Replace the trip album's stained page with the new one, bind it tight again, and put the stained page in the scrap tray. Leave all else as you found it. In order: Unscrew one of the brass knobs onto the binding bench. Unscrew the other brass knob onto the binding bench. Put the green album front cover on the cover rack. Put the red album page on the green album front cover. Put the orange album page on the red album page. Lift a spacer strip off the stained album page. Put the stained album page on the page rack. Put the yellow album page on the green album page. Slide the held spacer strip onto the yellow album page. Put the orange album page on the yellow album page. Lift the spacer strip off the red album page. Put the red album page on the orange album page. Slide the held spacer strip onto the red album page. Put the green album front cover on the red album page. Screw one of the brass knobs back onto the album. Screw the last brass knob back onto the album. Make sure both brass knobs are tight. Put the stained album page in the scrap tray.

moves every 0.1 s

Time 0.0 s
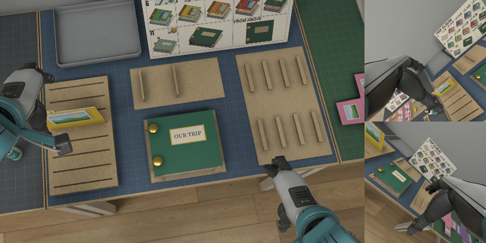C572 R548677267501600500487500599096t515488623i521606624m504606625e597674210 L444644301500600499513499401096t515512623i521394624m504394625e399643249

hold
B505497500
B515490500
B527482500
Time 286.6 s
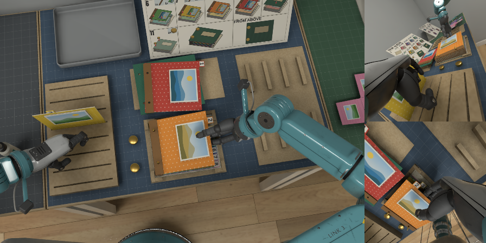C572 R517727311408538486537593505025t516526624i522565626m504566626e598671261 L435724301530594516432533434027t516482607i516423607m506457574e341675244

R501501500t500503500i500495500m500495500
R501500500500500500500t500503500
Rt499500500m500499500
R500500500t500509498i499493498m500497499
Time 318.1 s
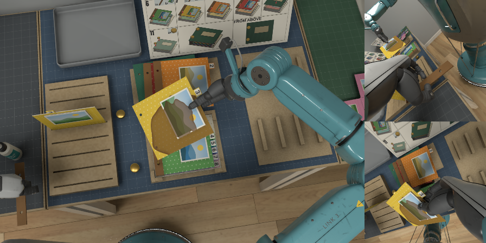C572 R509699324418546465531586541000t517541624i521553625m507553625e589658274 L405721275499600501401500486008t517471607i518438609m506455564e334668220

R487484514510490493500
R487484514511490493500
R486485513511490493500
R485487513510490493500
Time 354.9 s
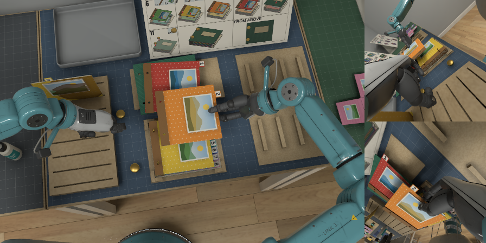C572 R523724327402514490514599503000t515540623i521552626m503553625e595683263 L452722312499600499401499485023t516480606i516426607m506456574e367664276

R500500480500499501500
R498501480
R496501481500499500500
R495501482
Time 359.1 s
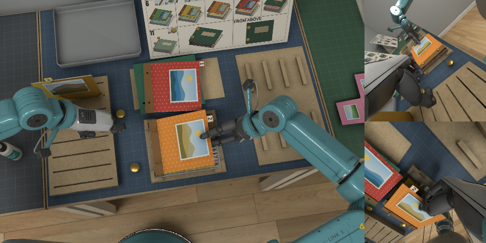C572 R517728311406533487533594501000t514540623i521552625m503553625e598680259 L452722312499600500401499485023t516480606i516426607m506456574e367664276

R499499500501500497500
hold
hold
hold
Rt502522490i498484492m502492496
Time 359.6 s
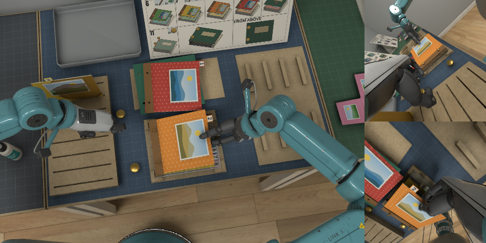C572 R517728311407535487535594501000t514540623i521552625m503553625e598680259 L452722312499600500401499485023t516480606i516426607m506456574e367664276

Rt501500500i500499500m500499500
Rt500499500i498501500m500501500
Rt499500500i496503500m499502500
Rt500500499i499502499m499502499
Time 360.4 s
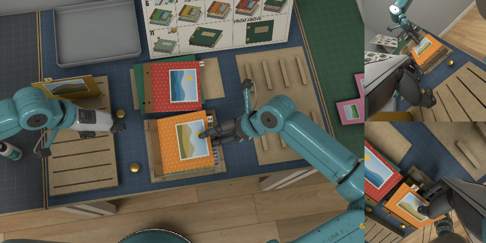C572 R517728311407535487535594501013t514533624i521561625m503561625e598680259 L452722312499600500401499485023t516480606i516426607m506456574e367664276

Ri500501500m501501500
hold
Rm501500500
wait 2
R500500500500499497500
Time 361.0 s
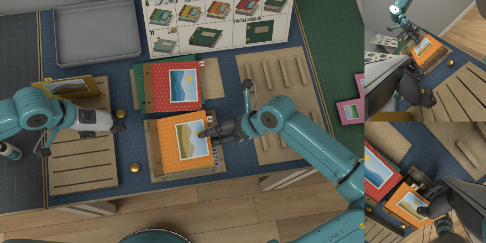C572 R517728311407536487536593501015t515531624i521562625m504562625e598680259 L452722312499600500401499485023t516480606i516426607m506456574e367664276

R500499500501499495500
R500499500502499493500
R501499500503499491500
R501499500503498489500
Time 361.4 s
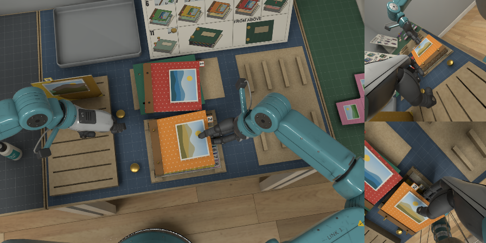C572 R518728311412547487546588505015t515531624i521562625m504562625e597680261 L452722312499600500401499485023t516480606i516426607m506456574e367664276

R501499500503498489500
R502500501503499489500
R502502501502500489500
R502503501501500489500
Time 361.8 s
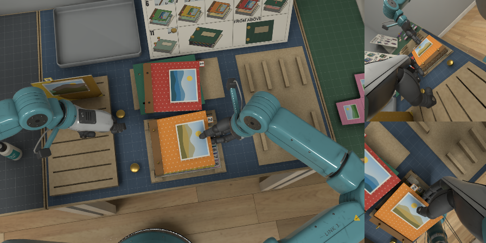C572 R519729312421561488560580508015t515531624i521562625m504562625e595681264 L452722312499600500401499485023t516480606i516426607m506456574e367664276

R503503500501500490500
R505502500501500493500
R506502501501500496500
R507502501
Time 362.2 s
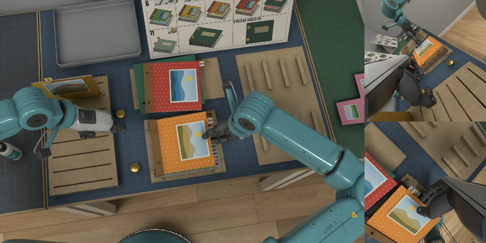C572 R521730312427568489567574509015t515531624i521562625m504562625e594681266 L452722312499600500401499485023t516480606i516426607m506456574e367664276

R508501501
R508500502500500502500 L503500501
R508499503499500503500 L506499502
R507499503499500503500 L510499503501501500500
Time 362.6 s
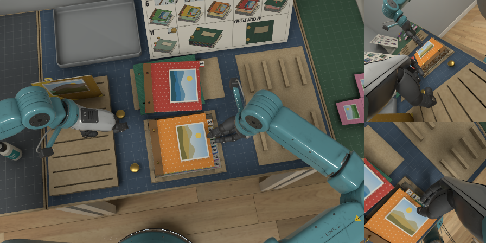C572 R525730313425566488565575509015t515531624i521562625m504562625e595680264 L454722313499600500401499485023t516480606i516426607m506456574e368664276

R507499503500500503500 L513500505
R506499502500500502500 L516500506501501500500
R504500502 L518499508
R504500505499500501500 L519500510502501500500
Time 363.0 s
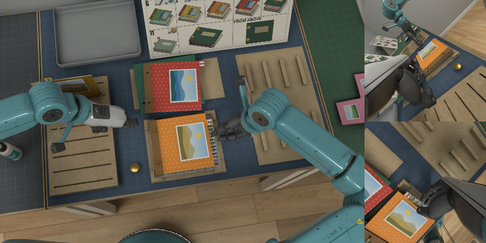C572 R527730314424564488563577509015t515531624i521562625m504562625e596679262 L461721316499600501401499487023t516480606i516426607m506456574e374665280

R504501510500500502500 L520500512
R505501517500501502500 L520501514502501500500
R505500523e494501511 L519501515503501500500
R503500528500501502500 L517500516
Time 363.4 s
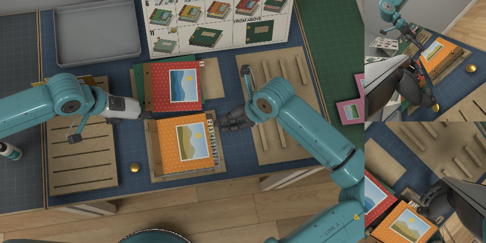C572 R529730322422562488561579508015t515531624i521562625m504562625e594680265 L469722322499600504401499488023t516480606i516426607m506456574e382666284

R500501530500501502500 L516499517502501500500
R498502530500502502500 L515500519503501500500
R497502530 L513502520503501500500
R496503530500502501500 L511503521503501500500e520503505
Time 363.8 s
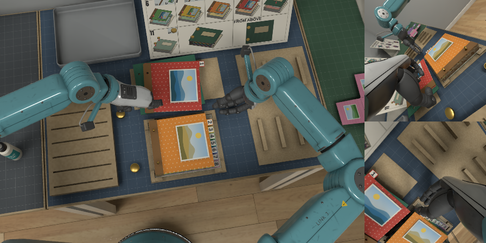C572 R528731335420559489559580506015t515531624i521562625m504562625e589683273 L475722330499600507401499490023t516480606i516426607m506456574e391668287

R495503531500502502500 L509503522
R495504530500502502500 L508504522502501500500
R495504530501502501500 L508506522503501500500
R495504530501502501500 L506506522503501500500
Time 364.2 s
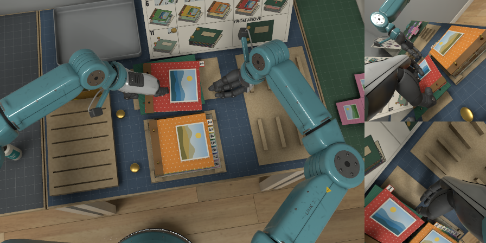C572 R526732348418557491557582505015t515531624i521562625m504562625e581685282 L479724340499599510400500491023t516480606i516426607m506456574e400670288

R494503531500502501500 L504507521503501500500
R494503531500502502500 L502510519
R493502530501502502500 L501512516502500500500
R493502527501503502500 L500513513
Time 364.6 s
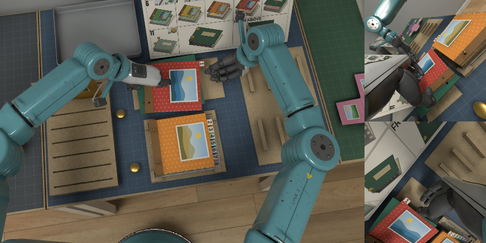C572 R523733361417555493555584503015t515531624i521562625m504562625e569686291 L480728347499599513400500492023t516480606i516426607m506456574e408674289

R492502524 L500511510
R493502519501502501500 L500509507501501500500
R495501513 L499506505
R498501507 L499503502
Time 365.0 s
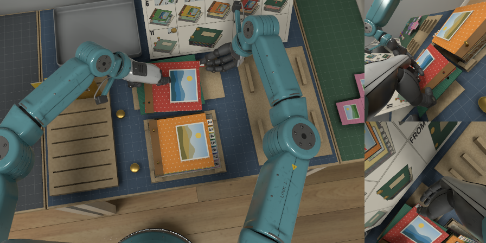C572 R521734368416553495553585503015t515531624i521562625m504562625e560685296 L479732350499599514400500493023t516480606i516426607m506456574e413677288

hold
hold
hold
L500502500
L499503499
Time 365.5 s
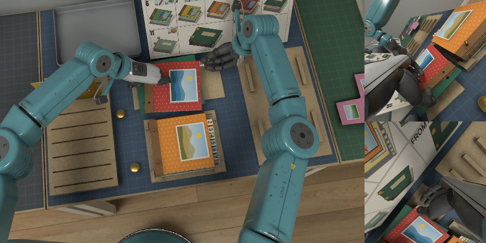C572 R521734368416554496554584503015t515531624i521562625m504562625e559685297 L479732350499599514400500493023t516480606i516426607m506456574e413678288

L498505499500499501500
L498506499
L499507499
L499507500
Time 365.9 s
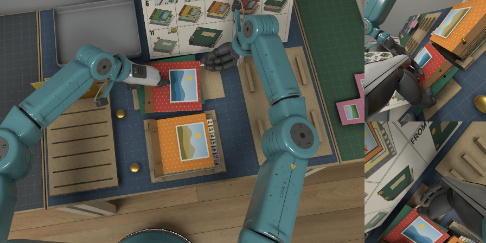C572 R521734368416554496554584503015t515531624i521562625m504562625e559685297 L479735350498599514400499492023t516480606i516426607m506456574e412679288

L499506500
L500504500501500500500
hold
hold
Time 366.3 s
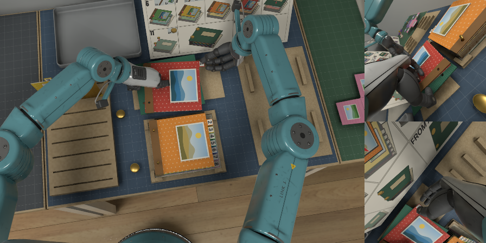C572 R521734368416554496554584503015t515531624i521562625m504562625e559685297 L478736350498599515400499492023t516480606i516426607m506456574e412680288

hold
L501501500
hold
L501501500
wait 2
Lt501495500i501505500
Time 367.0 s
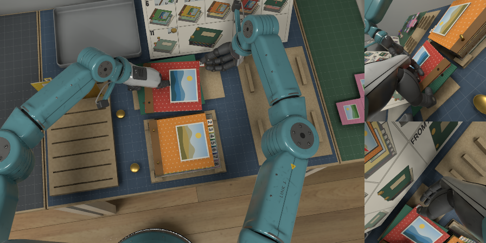C572 R521734368416554496554584503015t515531624i521562625m504562625e559685297 L479737350498599515400499492023t516480606i516427607m506456574e412680288

hold
hold
Li500504500
Lt500499500i500504500
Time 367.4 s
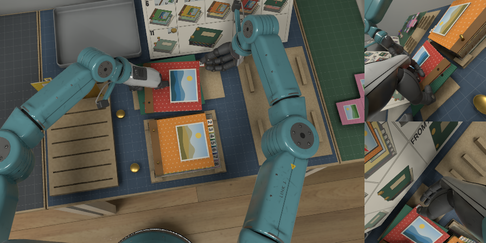C572 R521734368416554496554584503015t515531624i521562625m504562625e559685297 L479737350498599514400499492015t517475606i517432607m506456574e412680288

Lt500498500i500504501
Lt500497500i500504501
Lt501496500i501504500
Li501505500
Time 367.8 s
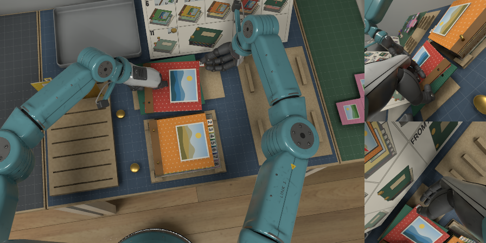C572 R521734368416554496554584503015t515531624i521562625m504562625e559685297 L479737350498599515400499492010t517472606i518437608m506456574e412680288

Lt501497500i501505500
Lt500501500i500501500
Lt500498498i500502498m500500499
Lt500497498i500502498m500500497
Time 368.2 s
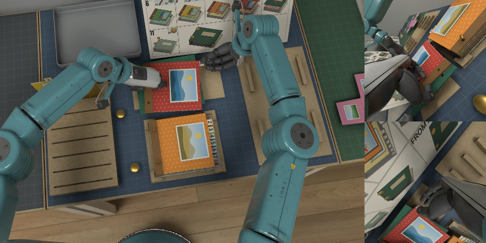C572 R521734368416554496554584503015t515531624i521562625m504562625e559685297 L479737350498599514400499492009t518472607i518439608m506456574e412680288

Lt500496498i500504498
Lm500500497
Lm500500497
Lm500500497
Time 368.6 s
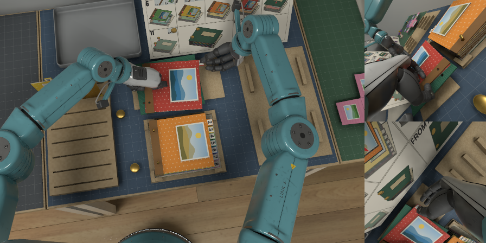C572 R521734368416554496554584503015t515531624i521562625m504562625e559685297 L479737350498599514400499492008t518470607i518438608m506456570e412680288

hold
Lm500500497
hold
L501499500
L501496500m500499498
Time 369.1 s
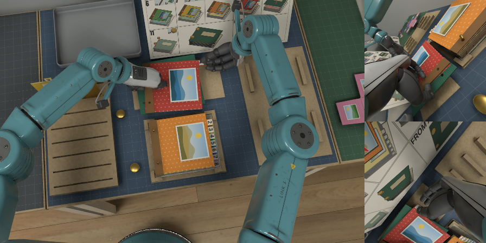C572 R521734368416554496554584503015t515531624i521562625m504562625e559685297 L479737350498599514400499492008t518470607i518437608m507456566e412680288

L501494500
L500492500
L500491499e498491501
L500492499
